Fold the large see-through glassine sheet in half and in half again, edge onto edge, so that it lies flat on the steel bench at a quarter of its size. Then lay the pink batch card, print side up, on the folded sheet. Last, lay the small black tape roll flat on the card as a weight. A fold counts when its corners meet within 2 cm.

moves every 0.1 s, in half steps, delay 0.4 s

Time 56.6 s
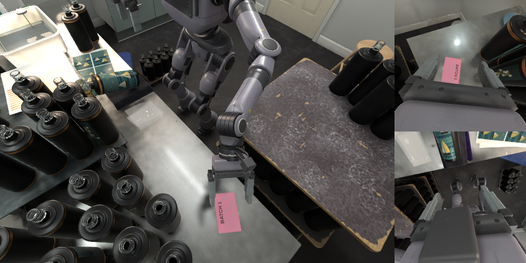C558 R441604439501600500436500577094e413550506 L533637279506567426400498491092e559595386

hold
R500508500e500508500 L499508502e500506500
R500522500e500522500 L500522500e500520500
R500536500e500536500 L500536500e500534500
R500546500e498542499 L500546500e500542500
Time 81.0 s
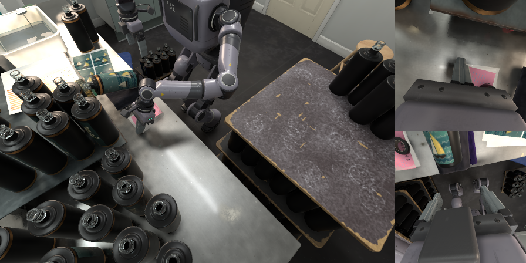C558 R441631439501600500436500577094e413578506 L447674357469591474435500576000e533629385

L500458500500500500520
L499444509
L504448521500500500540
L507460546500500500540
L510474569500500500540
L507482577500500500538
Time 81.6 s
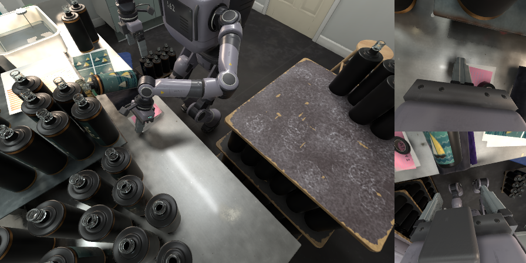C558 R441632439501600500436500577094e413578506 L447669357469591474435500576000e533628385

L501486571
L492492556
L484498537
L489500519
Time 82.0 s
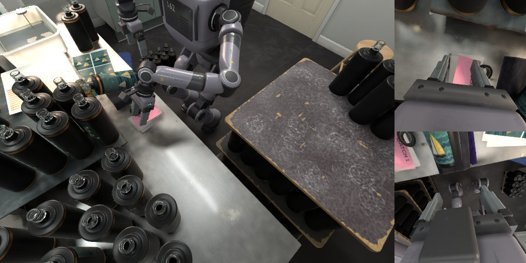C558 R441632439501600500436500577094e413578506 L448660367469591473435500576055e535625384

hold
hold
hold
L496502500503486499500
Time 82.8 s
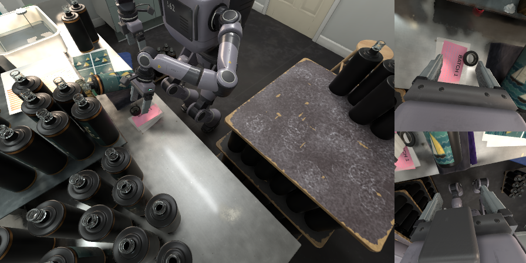C558 R441632439501600500436500577094e413578506 L446658380470591473434500575078e531625385

L491504504510454499500e467496508
L491504504510454499500
L491504504510454499500
L491504504510454499500
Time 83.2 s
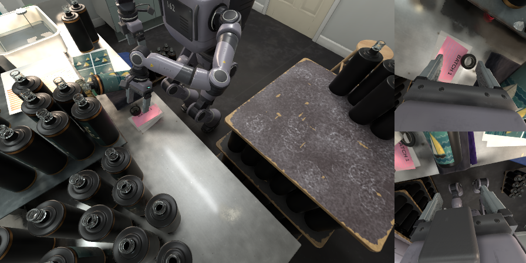C558 R441631439501600500436500577094e413578506 L444659380479594472415497552078e525626386

L491504504511454497500
L490504505511454497500e467496512
L490504505510454499500e474484508
L490504505510454499500e476486509
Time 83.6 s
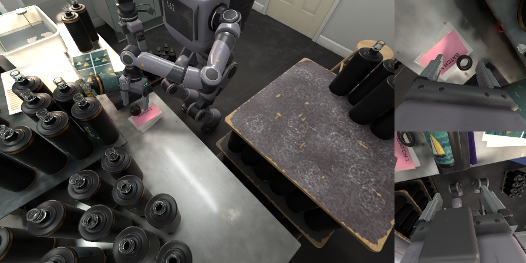C558 R441632439501600500436500577094e413578506 L442660381490596475402495518078e517626388

L490502505510456499500e476484509
L490504505511456497500e476480509
L490506505510456499497
L491516506507464500500
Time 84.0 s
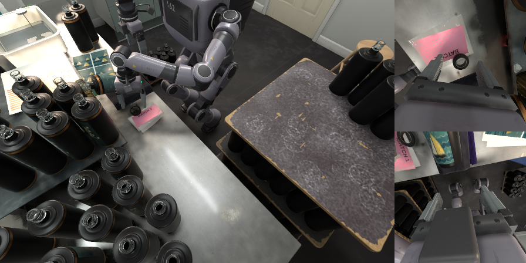C558 R441632439501600500436500577094e413578506 L440661382499598481402496482078e510624391

L492528505505476499500
L495534504503488499500
L498536503502496501500
L499534502
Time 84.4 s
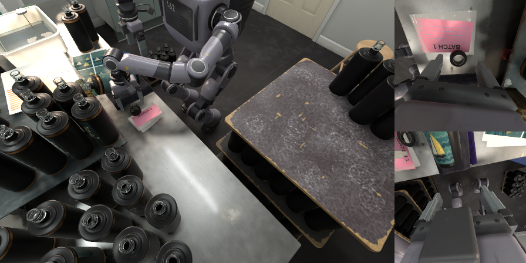C558 R441632439501600500436500577094e413578506 L437663384506599490413500451078e505621393

L500526500
L500514500
hold
hold
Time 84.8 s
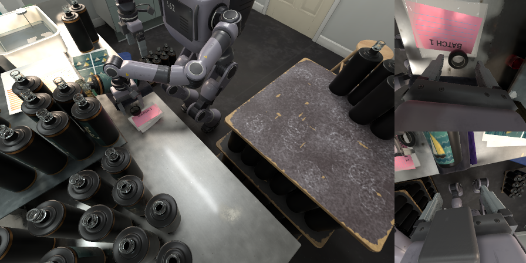C558 R441631439501600500436500577094e413578506 L437670385507599492418501443075e503625394

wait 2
L505498499500500500460
L510498499500500500460
L506498501500500500460
L502496501
L500476500
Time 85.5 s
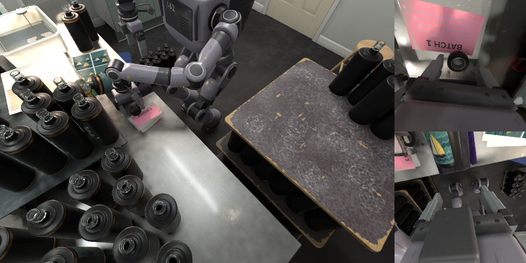C558 R441632439501600500436500577094e413578506 L437673385507599492417501444075e504627394

L501458498500498500473
L515458495503492502500
L530470490506486506500
L541484483506480509500e553494474
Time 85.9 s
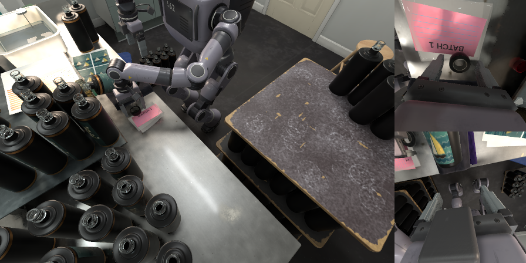C558 R441632439501600500436500577094e413578506 L438672385507599492417501444061e505627394

L546496481508476510500e562492472
L549500481511476509500e564496476
L546502481511476509500
L537508485508480507500
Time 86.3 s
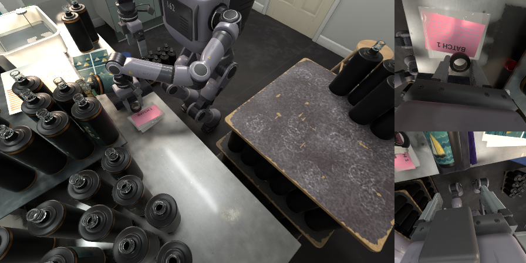C558 R441632439501600500436500577094e413578506 L441664383505600495421500439047e508624391

L531516488506486506500
L516524493504492505500
L507528497
L500526500
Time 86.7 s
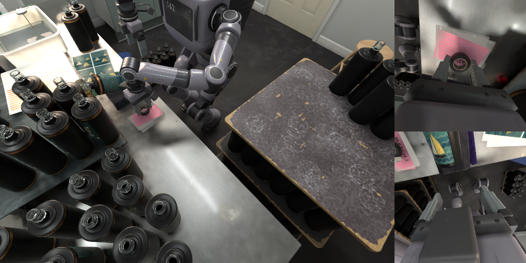C558 R441631439501600500436500577094e413578506 L451663379498600501433499425047e522624386

L500520500
hold
L500504500
hold
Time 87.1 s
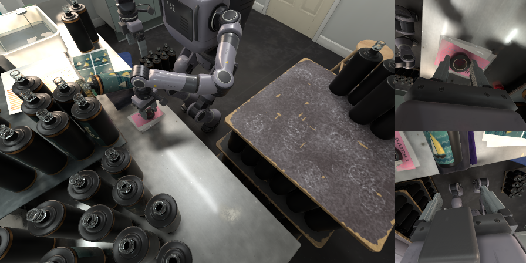C558 R441632439501600500436500577094e413578506 L456668377494600504439500421047e528627385

hold
hold
L500502500500500500517
hold
hold
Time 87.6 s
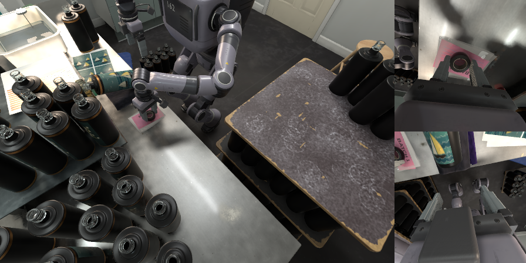C558 R441632439501600500436500577094e413578506 L456671377494600504439500421047e528628386

hold
hold
hold
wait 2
L500486500
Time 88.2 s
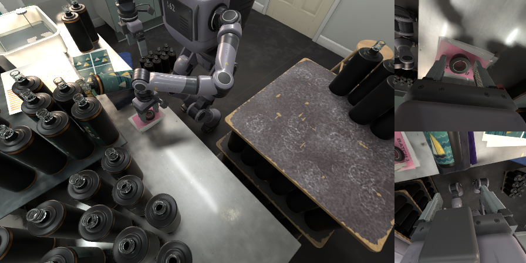C558 R441632439501600500436500577094e413578506 L456671377494600504439500421064e528628386

L500466500
L504452500
L510448499
L527450493500500500505
L554456488
L577460486500500500510
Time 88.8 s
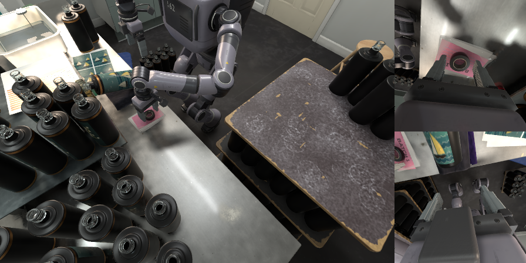C558 R441632439501600500436500577094e413578506 L456667377494600504439500421064e528626385

L588460483e579476494
L589462484501500498504e578472498
L584462485e571474503
L569470486e555482505
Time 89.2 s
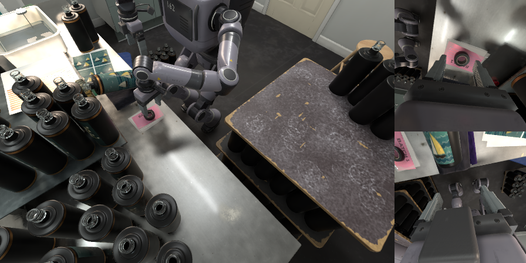C558 R441632439501600500436500577094e413578506 L462657376494600504439499421069e533622384

L551478489
L531486495
hold
L501500498500500500503
